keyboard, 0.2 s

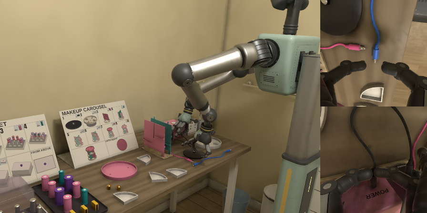R 167 659 1714, -25 94 -24, -63 -34 -70, 1, tips 0 -11 129, 23 78 145, 0 8 131, -23 78 145. L 243 650 1415, -14 99 10, 66 16 -74, 23, tips 0 21 129, 23 -103 129, 0 -19 130, -23 -103 129. Base. Camera 1492, 2 27 96, 100 -6 0

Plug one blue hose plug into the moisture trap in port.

R> d2 s2 x1 L> x1
